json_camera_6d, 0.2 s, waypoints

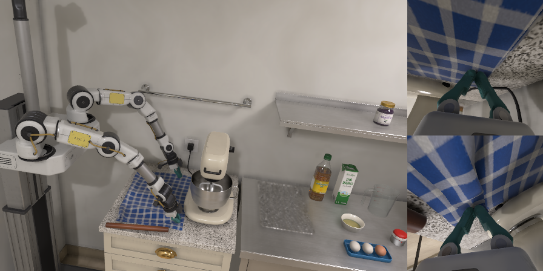R -123 395 1473, 27 77 58, 15 -63 76, 0. L -140 232 1823, 35 87 35, 13 -41 90, 0. Camera 1005, 10 -90 -42
{"right": {"position": [-0.123, 0.395, 1.473], "rotation": [-0.951, 0.122, 0.284, 0.147, -0.629, 0.764], "gripper": 0.000}, "left": {"position": [-0.140, 0.232, 1.823], "rotation": [-0.929, 0.268, 0.256, 0.130, -0.410, 0.902], "gripper": 0.000}}

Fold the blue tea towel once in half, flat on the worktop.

{"right": {"position": [-0.123, 0.398, 1.472], "rotation": [-0.952, 0.120, 0.283, 0.148, -0.627, 0.765], "gripper": 0.000}, "left": {"position": [-0.141, 0.234, 1.824], "rotation": [-0.930, 0.264, 0.255, 0.131, -0.409, 0.903], "gripper": 0.000}}
